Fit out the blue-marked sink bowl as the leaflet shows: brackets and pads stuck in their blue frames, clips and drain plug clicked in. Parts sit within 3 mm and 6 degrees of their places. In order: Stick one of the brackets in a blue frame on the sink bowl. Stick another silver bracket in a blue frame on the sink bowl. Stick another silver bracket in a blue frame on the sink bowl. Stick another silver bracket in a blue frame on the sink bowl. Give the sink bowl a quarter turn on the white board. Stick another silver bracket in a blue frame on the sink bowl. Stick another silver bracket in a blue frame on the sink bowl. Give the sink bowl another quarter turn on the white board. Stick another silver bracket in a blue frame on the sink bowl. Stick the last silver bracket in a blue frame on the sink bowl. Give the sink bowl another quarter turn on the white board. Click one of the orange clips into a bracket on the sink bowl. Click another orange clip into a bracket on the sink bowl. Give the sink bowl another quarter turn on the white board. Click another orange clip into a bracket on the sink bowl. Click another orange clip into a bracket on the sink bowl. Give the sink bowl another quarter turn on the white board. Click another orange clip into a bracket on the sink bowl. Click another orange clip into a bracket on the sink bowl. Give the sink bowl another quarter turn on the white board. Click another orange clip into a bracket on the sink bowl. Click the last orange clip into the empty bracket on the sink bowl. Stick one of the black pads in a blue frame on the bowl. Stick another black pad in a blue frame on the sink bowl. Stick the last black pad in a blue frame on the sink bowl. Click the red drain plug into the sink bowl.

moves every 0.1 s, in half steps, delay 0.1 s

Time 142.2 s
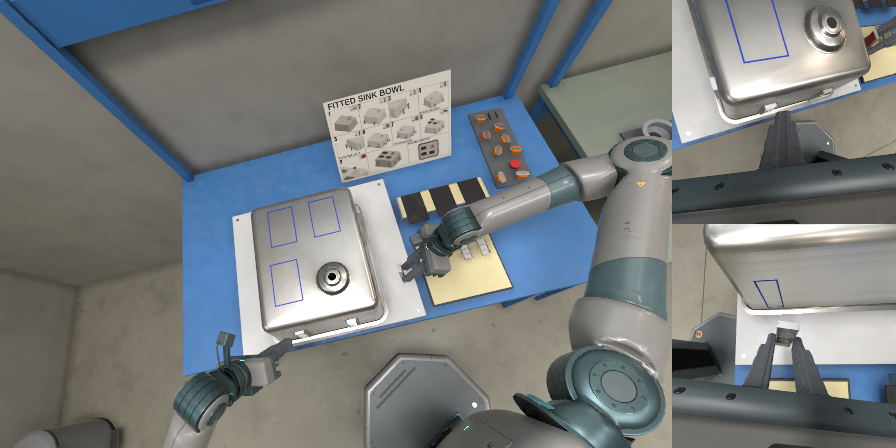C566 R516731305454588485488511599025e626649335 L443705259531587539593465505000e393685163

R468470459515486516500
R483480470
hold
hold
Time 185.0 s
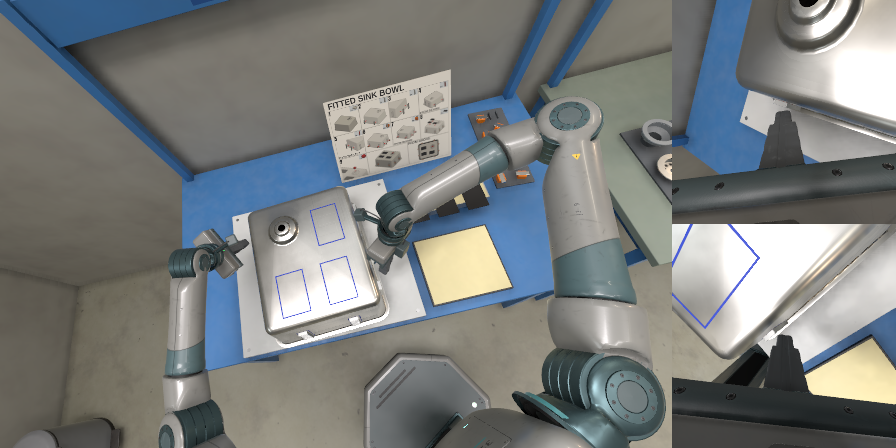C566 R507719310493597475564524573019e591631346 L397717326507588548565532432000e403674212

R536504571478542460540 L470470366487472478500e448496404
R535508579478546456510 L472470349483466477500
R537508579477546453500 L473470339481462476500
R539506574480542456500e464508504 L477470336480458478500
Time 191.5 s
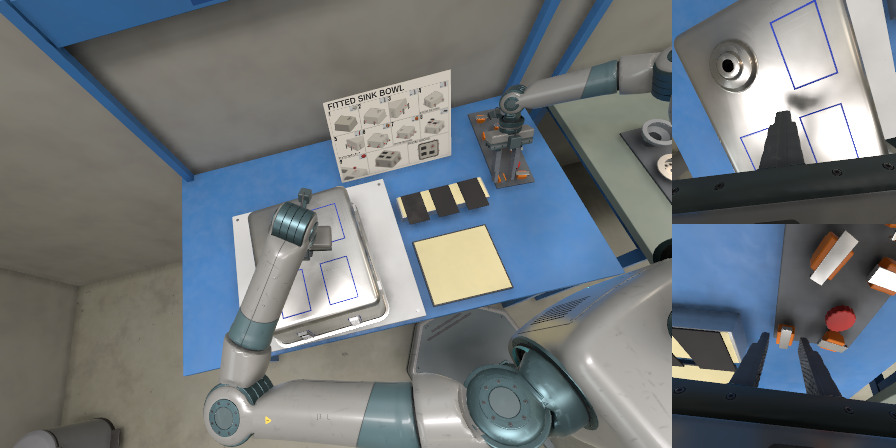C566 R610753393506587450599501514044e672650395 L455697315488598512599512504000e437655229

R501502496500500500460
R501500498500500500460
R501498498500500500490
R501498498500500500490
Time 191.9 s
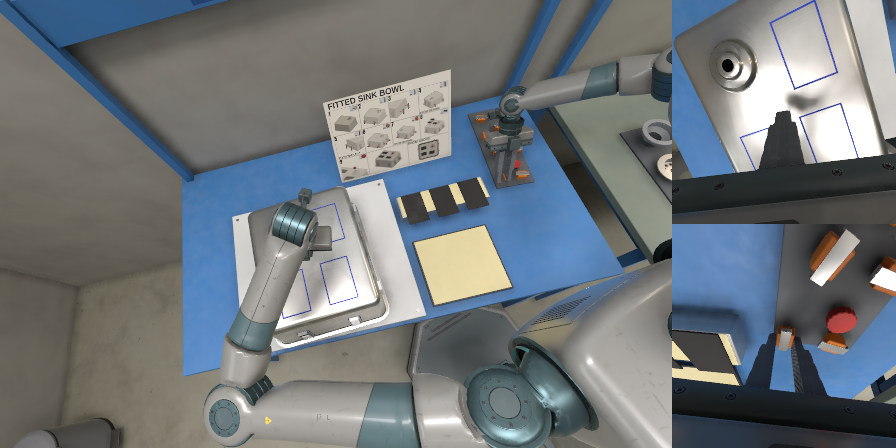C566 R610754392506587450599500513023e672650395 L455697315488598512599512504000e437655229

R501498498500500500490
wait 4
R501482498501500503500 L501510498
R494464498501498504500e506478500 L501524498
R479442494504492512500e508468501 L501538496
R459430489505484521500e511464500 L503546497
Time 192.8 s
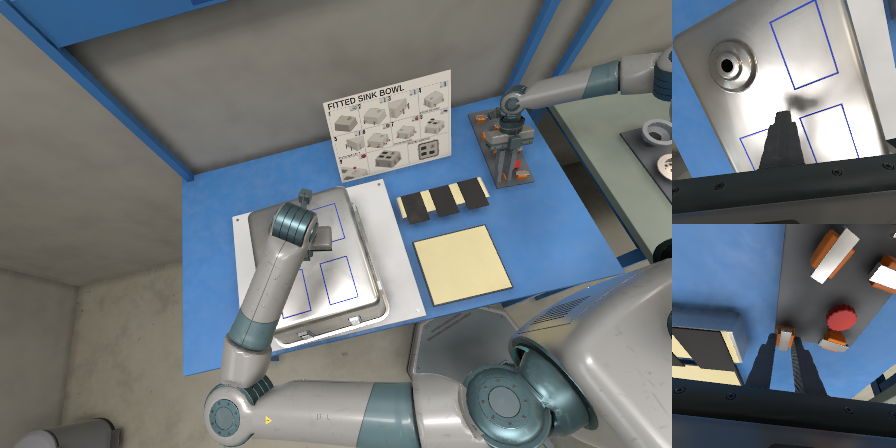C566 R609749392505587451599503515023e673648395 L455700315488599512599512504000e437656229

R434428482510474536500e513470498 L503548497
R411436476513468545500e511482498 L503546497
R393448472517462553500e504490499 L501536498499500502500
R383460470521458554500 L501524498
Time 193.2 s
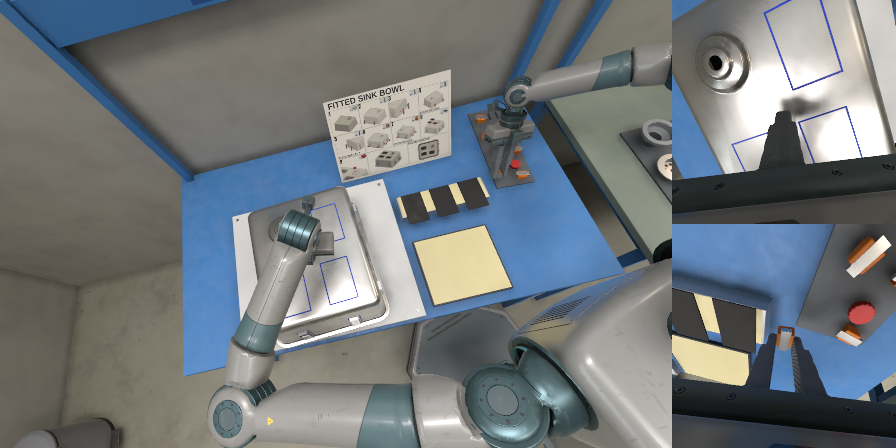C566 R598740390495590456594519529023e675643394 L455707314488598512599512504000e438659227

R377470468524456556500 L503516499
R374476467527456555500 L503510499
R373482464528456553500e468514507 L503510499
R373484464528456553500 L501512498
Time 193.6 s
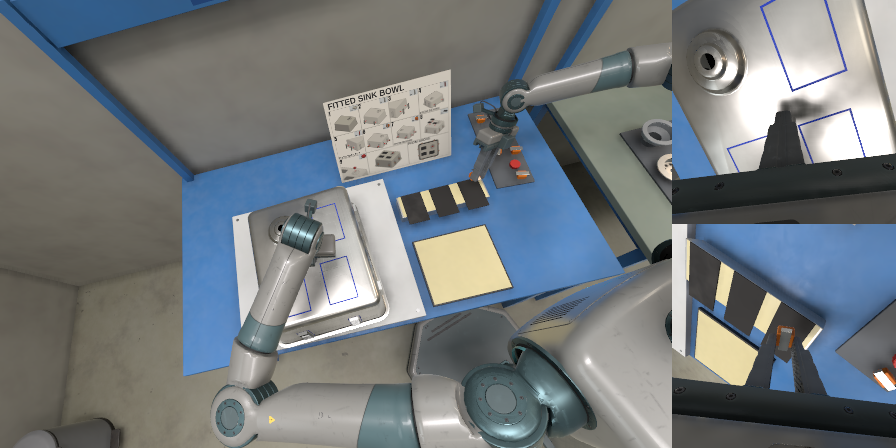C566 R578735385477591465574539554023e672645395 L455710314487598512599513504000e438661227

R371486464530456551500 L500512500503500499500
R369490461530456551500 L500516500
R369492463532456552500e447532506 L502520501
R369494463532456552500 L502526501
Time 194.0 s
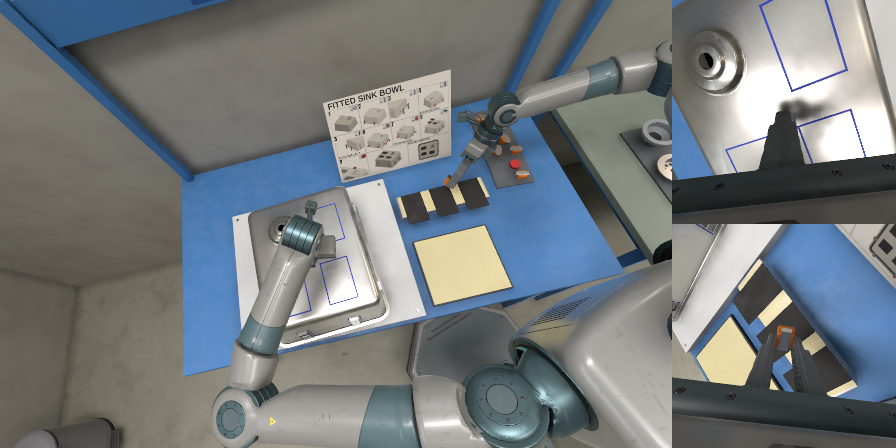C566 R554733378458586472541545579023e664649397 L455710314487598513599512504000e438661226

R367494467535456551500 L504530501501500498500
R369494467535458551500 L504534501
R371494468537460552500
R371494468537462552500e438552495
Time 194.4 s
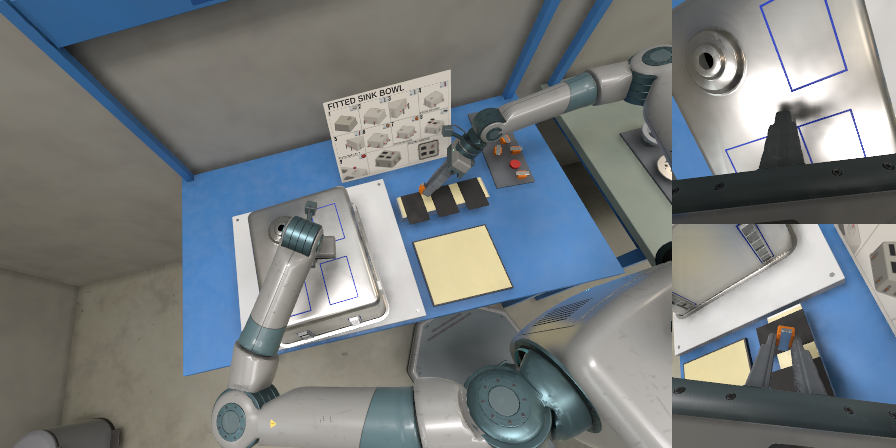C566 R536732373443578475512538592023e654656397 L455710314488598513599512504000e438660226

R367496469538464552500e431554492
R365496472538466552500e428554489
R371496474537472545500e426552486
R386494480531480537500e427546484
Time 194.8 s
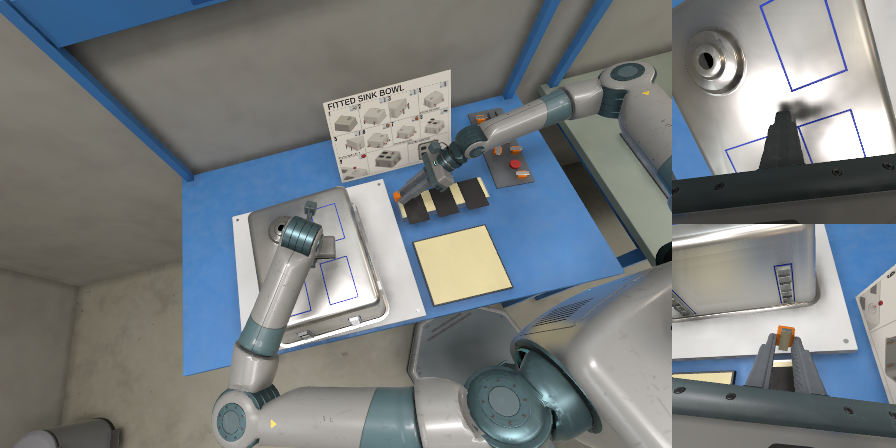C566 R512731368426563477481514597023e642664395 L455710314488598513599512504000e438661226

R409494486523488525500
R433498491515492516500
R459500496
hold
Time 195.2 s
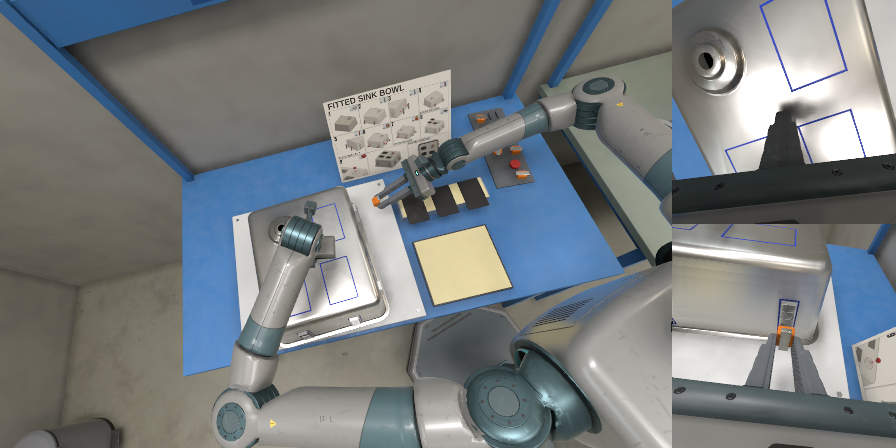C566 R500730365420556478474501597023e633668393 L455710314488598513599512504000e438660227

hold
hold
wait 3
R497500503
hold
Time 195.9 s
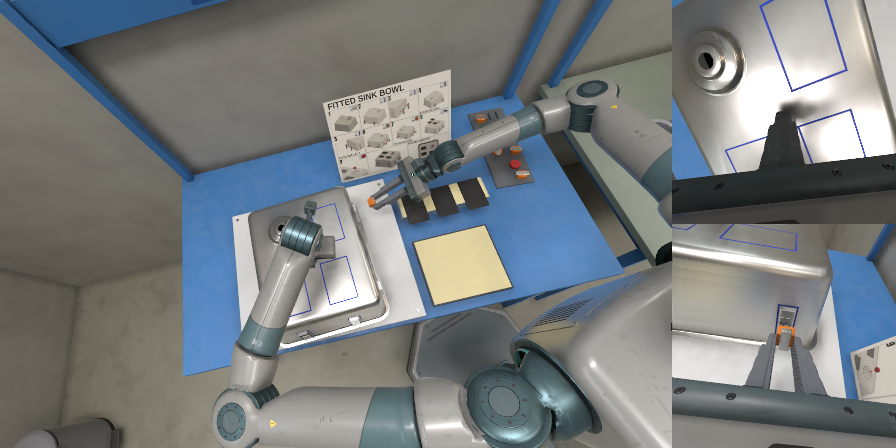C566 R499731365420556478474500597023e633669393 L455710314488598513599512504000e438660227

hold
hold
hold
R487518495
R475536493
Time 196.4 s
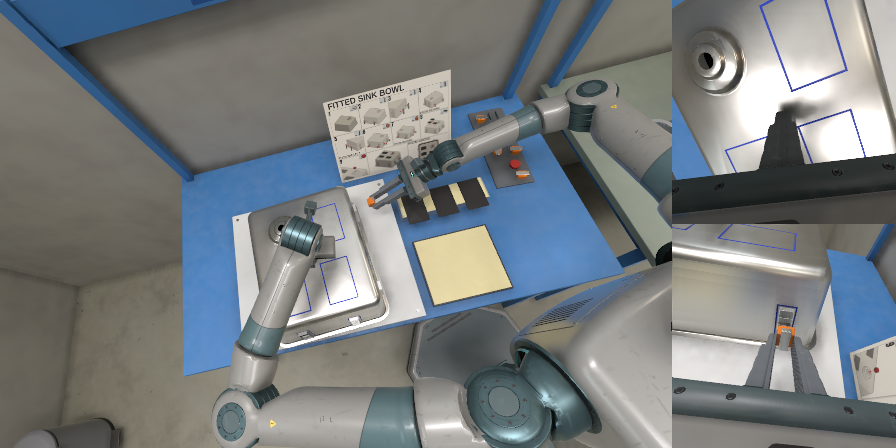C566 R498731366420556478474500597023e632669393 L455710314488598513599512504000e438660227

R464552489
R459556489501502503500
R464546489
R471532492
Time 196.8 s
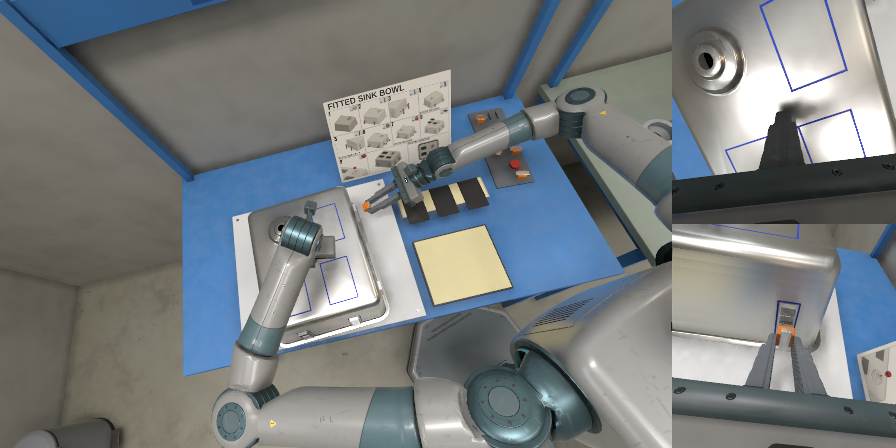C566 R493739364420555478474500597023e625675390 L455710314488598513599512504000e438660227

R482516498500500500500
R490508498
R492504499
R491502497
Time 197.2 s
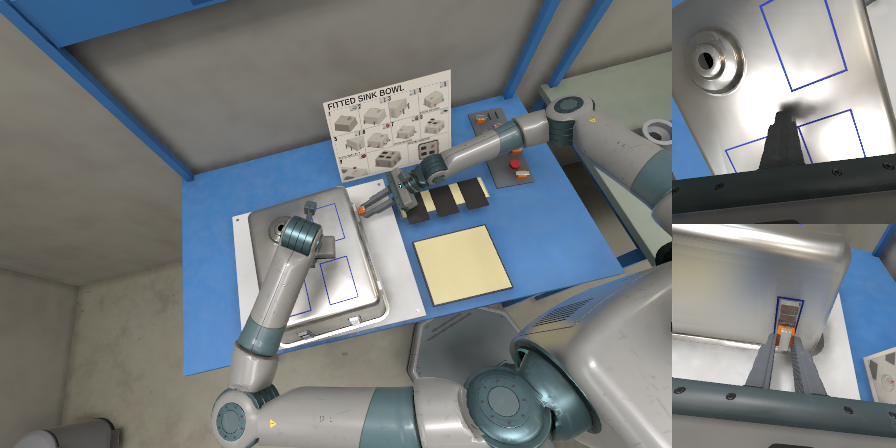C566 R490742363419555478474500597023e623675389 L455710314488598513599512504000e438660227

R488500498
R486500497
hold
hold
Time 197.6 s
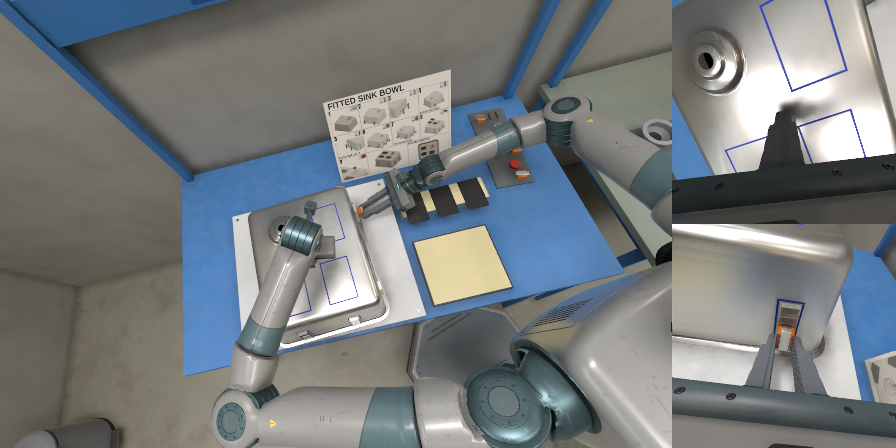C566 R488742363420555478474500597023e621675389 L455710314488598513599512504000e438660227

hold
R492502497
R488504498
R484504496501500503500
R482504496
R479506494 L505534504
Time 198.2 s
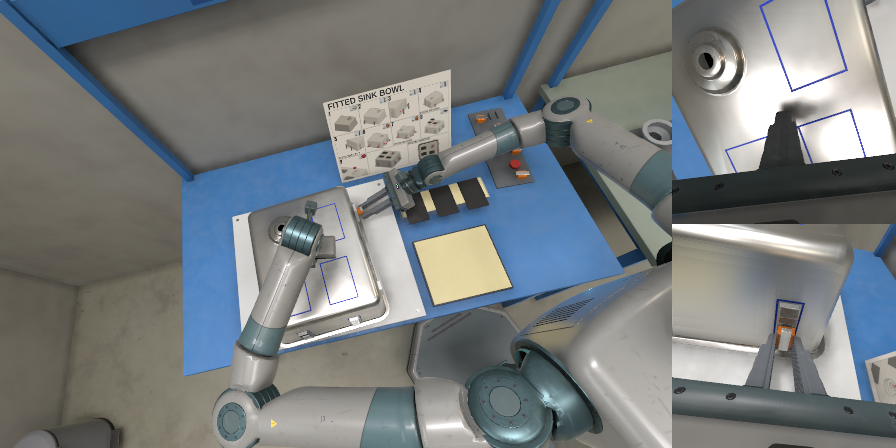C566 R488742363419555478474500597023e621676388 L455710314487598513599512504000e438661227

R477506494
hold
hold
R482506496
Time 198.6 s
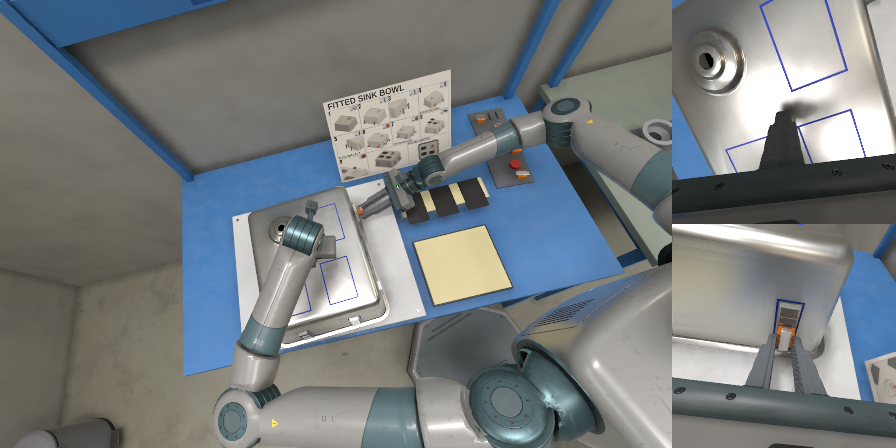C566 R488742363419555478474499596023e620676388 L455710314487598513599513504000e438661227

R486504497
R490502498
R492502497
R492502497
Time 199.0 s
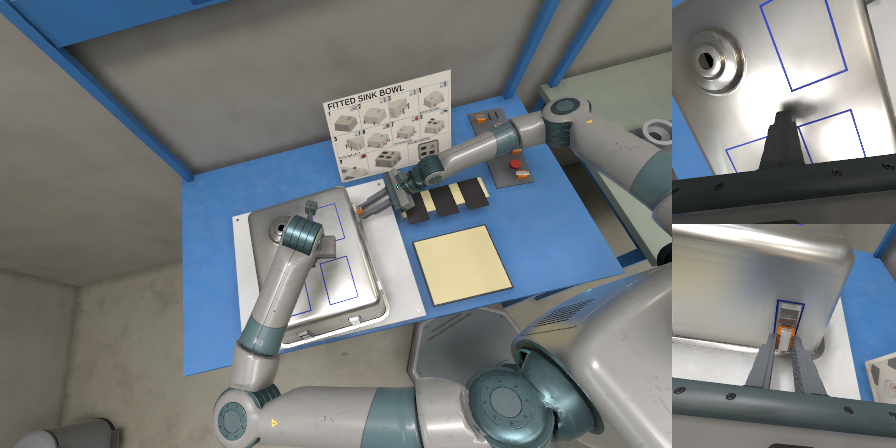C566 R488742363419555478474499596023e621676388 L455710314487598513599512504000e438661227

R492502497
R492502497500500500500
hold
hold
hold
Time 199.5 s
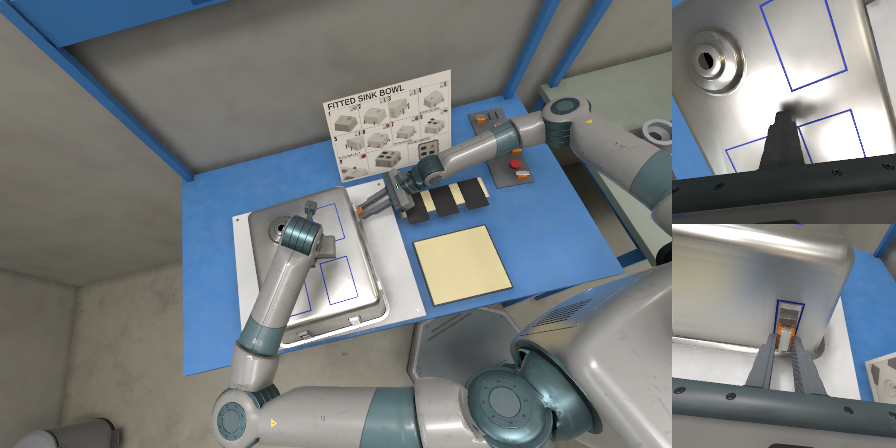C566 R488742363419555478474499596023e621676388 L455710314488598513599512504000e438661227

R492502497500500500521
hold
hold
hold
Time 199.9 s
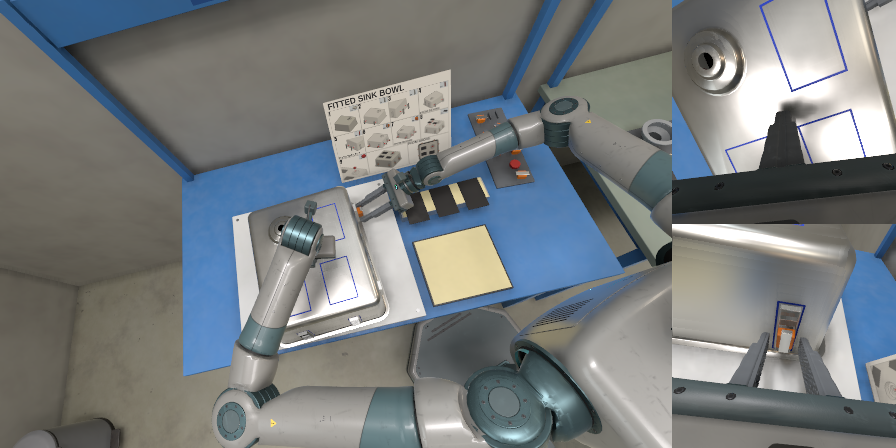C566 R487742362419555478473499596044e620676388 L455710314488598513599512504000e438661227

hold
hold
hold
R513492505
R528486510503500499500
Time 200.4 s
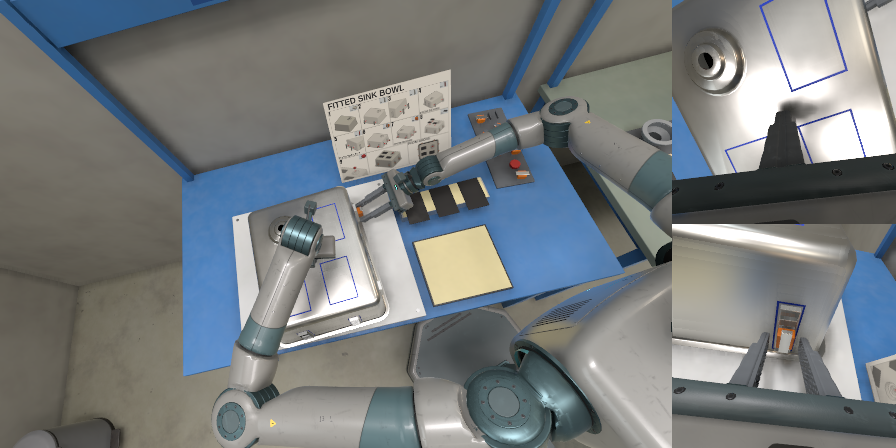C566 R487742362419555478474499596044e620676388 L455710314488598513599512504000e438661227

R554476522508498496500
R576474532515494493500e562456529
R598472546526490488500e570426536
R617476560535484481500e574406537
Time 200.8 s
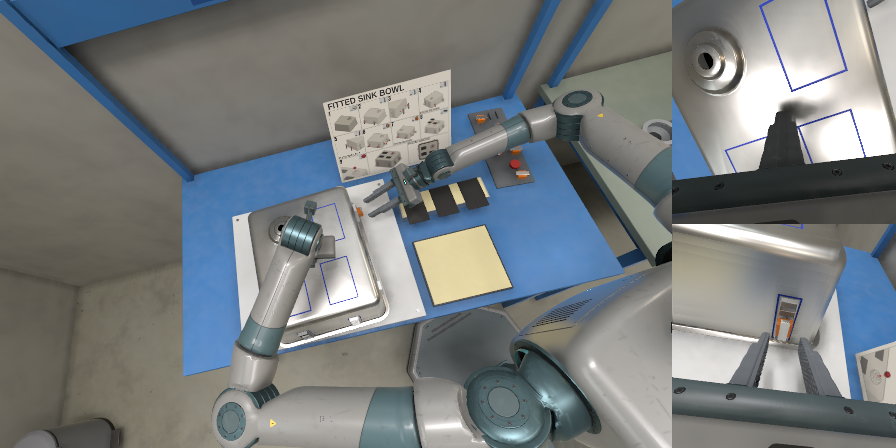C566 R500737368422560482470491595044e630670392 L455710314488598513599512504000e438661227

R629482572544478473500
R636488582550472469500
R637494586553468466500
R635500590553466464500e550392514
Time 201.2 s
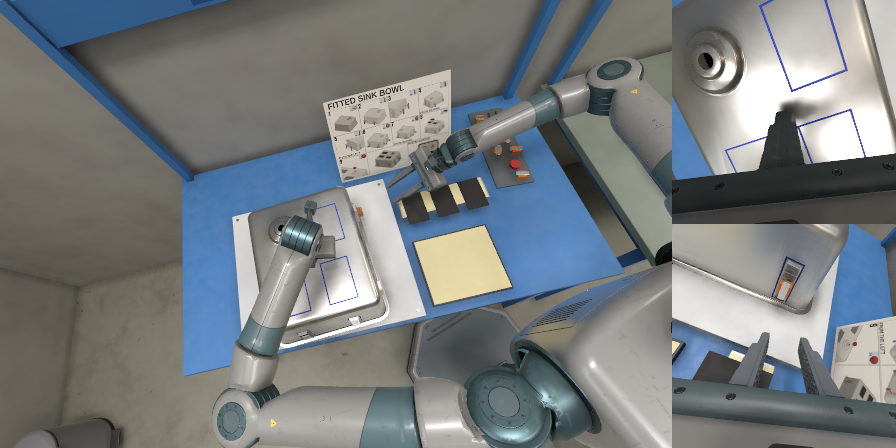C566 R522735381435576490454472584044e642653397 L455710314488598513599512504000e438661227

R634502594554464462500
R635504596552464462500
R635506596552464462500
R635506598550462461500e541432498
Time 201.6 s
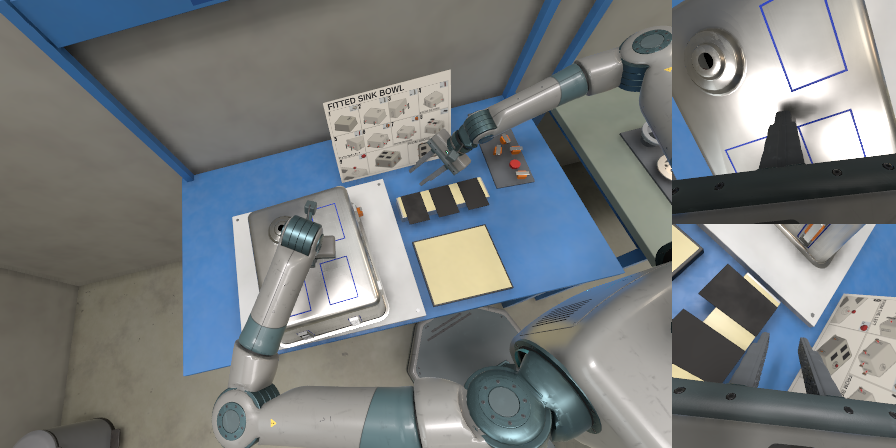C566 R541736394450587502435462566044e650639398 L455710314488598513599512504000e438661227

R633508597551462459500e536436496
R632506599549462458500e540458495
R632508599549464458500e549484494
R632508599547464458500e560506494
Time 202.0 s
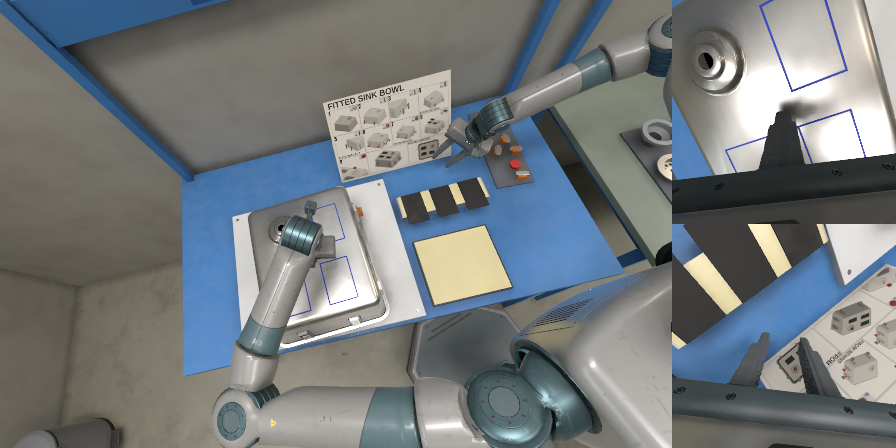C566 R562737410468593519416463539044e658632397 L455710314488598513599512504000e438661227

R633512597546466455500e553514494
R633514597544468454500e551522493
R633518597541470453500e545524493
R629520596536474454500e552534491
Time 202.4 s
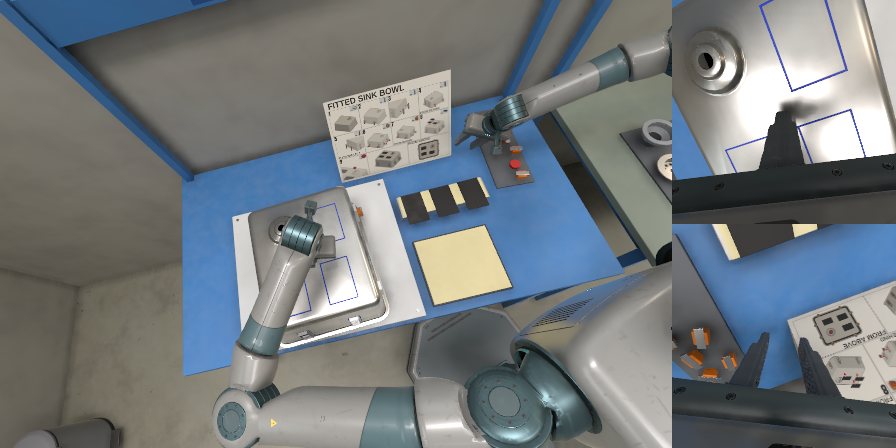C566 R584739426485592537403479514044e667635396 L455710314488598513599512504000e438661227

R615520587529478462500
R599520574522484470500
R573516556514490480500e532522493
R553512541507494486500e529526491 Le504516495
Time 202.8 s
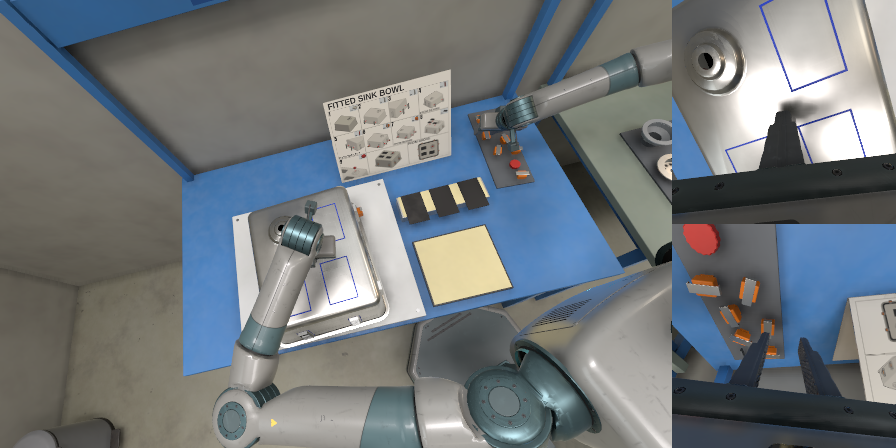C566 R601742438497587549400496501044e674639395 L455710314487598513599512504000e438661227

R532508524e519526494
hold
hold
hold
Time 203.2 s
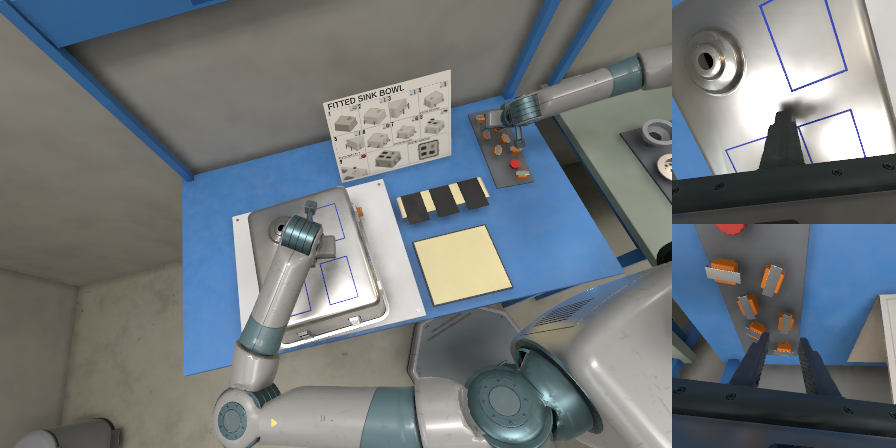C566 R605743441500587550400500500044e677642394 L455710314487598513599512504000e438661227

hold
R497518508
R497534514503500499500
R496550516
R496552511
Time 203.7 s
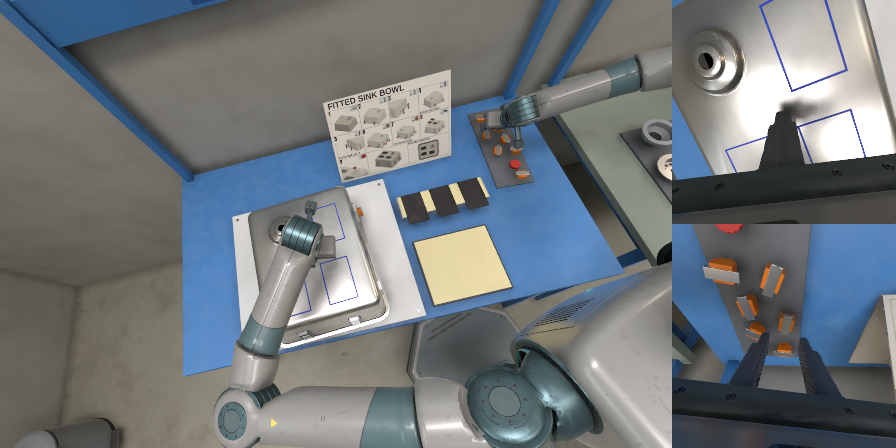C566 R605746443500586550400500500044e675644394 L455710314487598513599512504000e438661227

R497544508
R499532502
hold
R498508499500500500460
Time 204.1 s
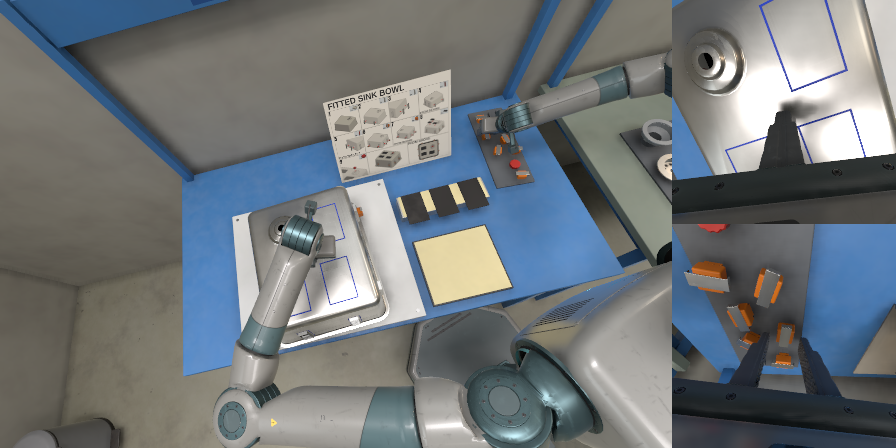C566 R605753444500586551400500500044e674648395 L455710314488598513599512504000e438661227

R498504499500500500460
R498502499498500499468
hold
hold
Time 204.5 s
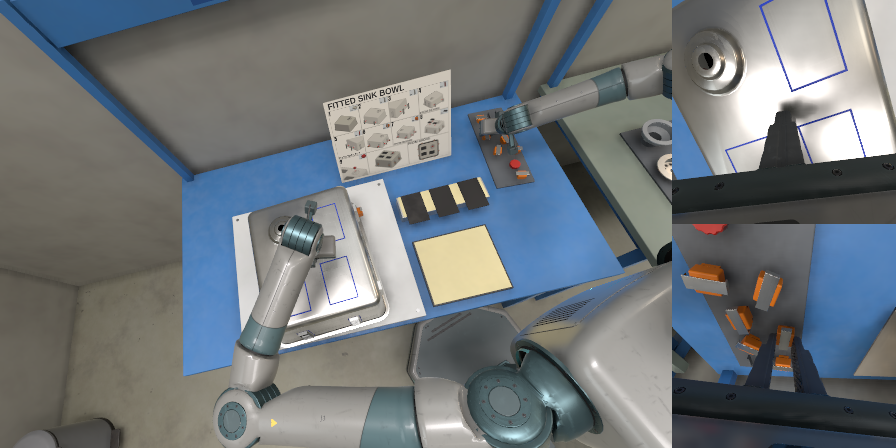C566 R605753444500586551400500500023e673648395 L455710314487598513599512504000e438661227

R499500502500500500500
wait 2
R497484497
R493468491499502504500
R480448474497504509500
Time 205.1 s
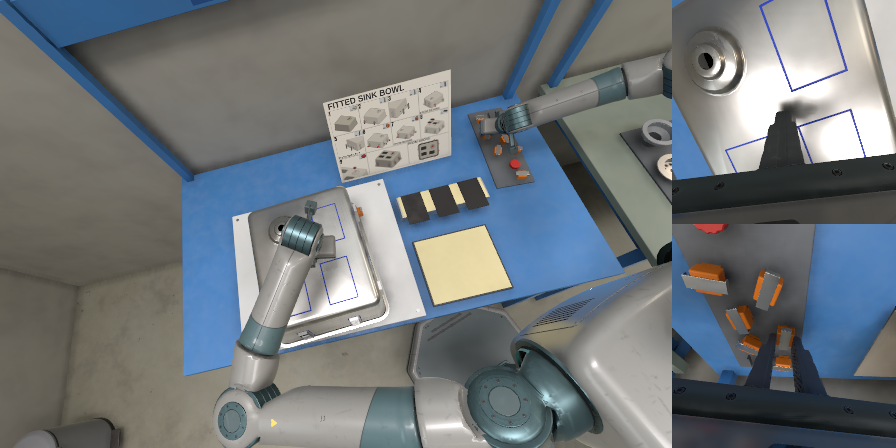C566 R605752444500586551400500500023e674647394 L455710314488598513599512504000e438661227

R467440452492508516500
R447438423487512525500e518474496
R433444397482516532500e514480497
R420456380476520536500
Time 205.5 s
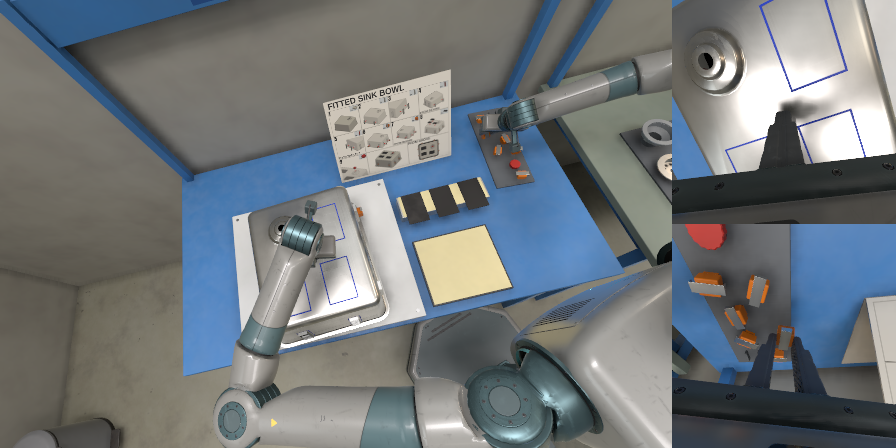C566 R598742433492589546401488507023e678643394 L455710314487598513599512504000e438661227

R414466369473522539500
R409476363469524540500
R408482360468526542500
R406486360467526539500e482528504
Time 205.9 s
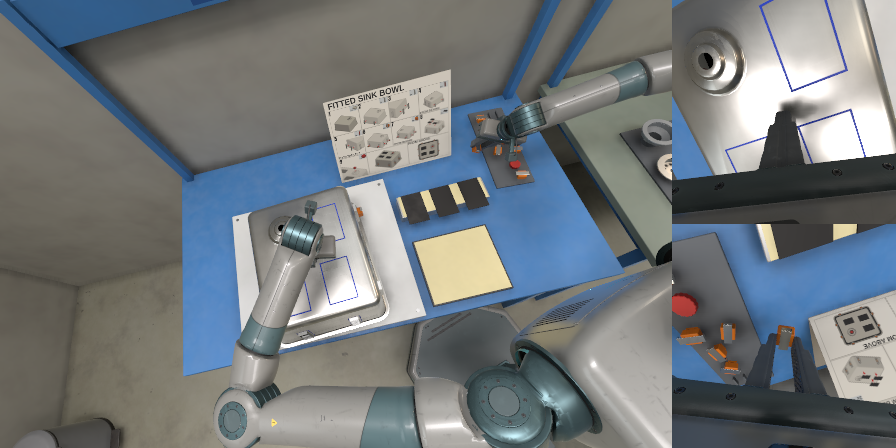C566 R586737414479591536407471521023e678645394 L455710314488598513599512504000e438661227

R406490360465526538500e477534504
R406492361461526537500e471540504
R408494360459528536500e465550502
R408496360457528536500e463556502
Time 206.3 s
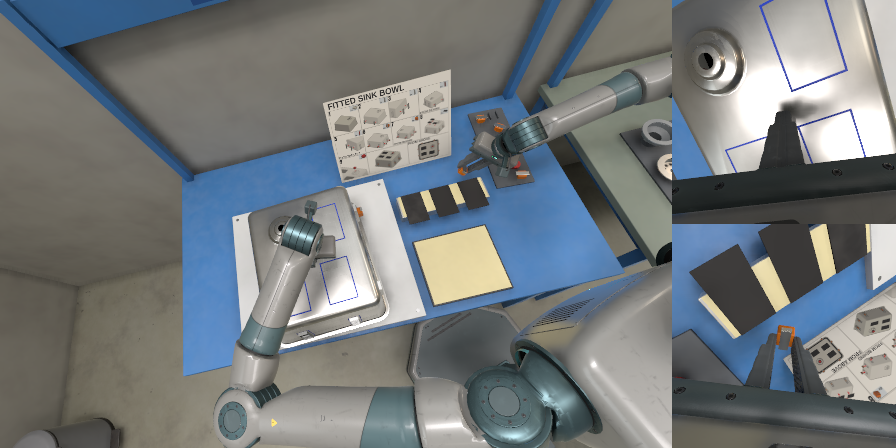C566 R571735391464591522419458541023e673651394 L455710314488598513599512504000e438661227

R408496360458528534500
R408496360456528533500
R408494360454528532500
R408494360452528533500
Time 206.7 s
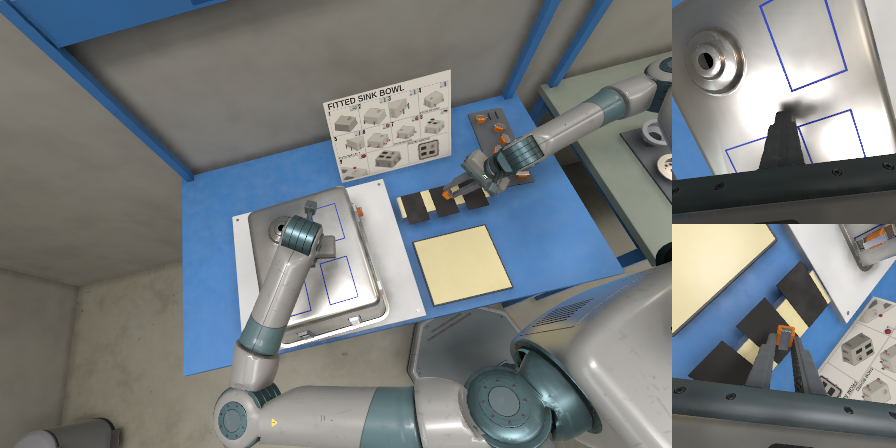C566 R554735366448585506438458566023e666662394 L455710315488598513599512504000e438661227

R408494360450528531500
R411494359450528531500
R411492359449526528500
R411492359450524526500e440624448
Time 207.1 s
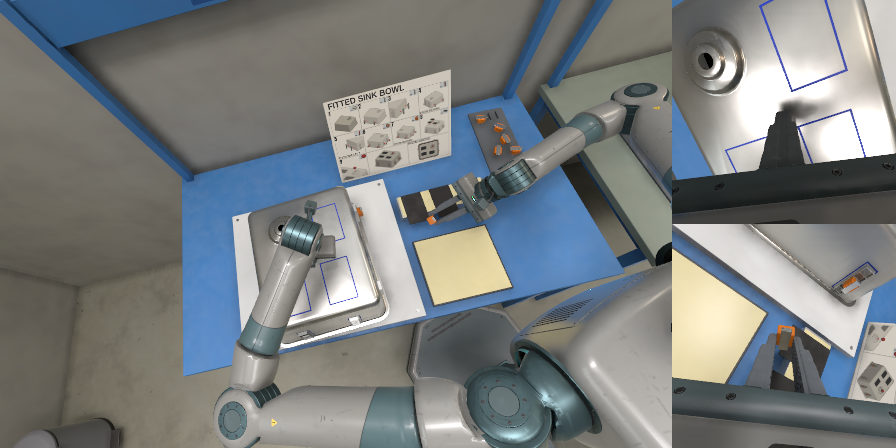C566 R539734343435575493457470585023e657681390 L455710315488598513599512504000e438661227

R411492359452522525500e435626438
R413494358456520522500e430626428
R416494361458516521500
R424494375466512517500
